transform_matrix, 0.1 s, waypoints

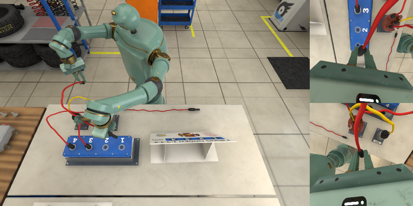R 519 40 320, 6 27 -96, 98 -20 0, 15. L 598 399 328, 7 -10 -99, -84 -55 0, 20. Base. Camera 620 720 957, -38 -37 -84, -70 71 1
right matrix: 0.192 0.980 0.059 0.519 0.942 -0.201 0.268 0.040 0.274 0.004 -0.962 0.320; gripper: 0.015
left matrix: 0.542 -0.837 0.072 0.598 -0.831 -0.547 -0.104 0.399 0.127 -0.003 -0.992 0.328; gripper: 0.020
base: 0.000 0.000 0.000

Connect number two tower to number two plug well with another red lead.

right matrix: 0.196 0.974 0.115 0.521 0.850 -0.227 0.475 0.070 0.489 0.005 -0.872 0.286; gripper: 0.000
left matrix: 0.636 -0.731 0.247 0.608 -0.683 -0.682 -0.263 0.394 0.361 -0.002 -0.933 0.308; gripper: 0.010
base: 0.000 0.000 -0.001
